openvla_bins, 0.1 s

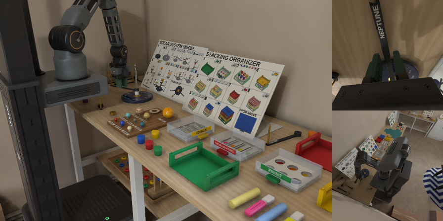R -246 -142 1657, 3 93 37, 67 -29 69, 26. Base. Camera 1285, -2 -93 -37

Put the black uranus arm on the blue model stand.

128 123 127 128 128 128 70 128 128 128
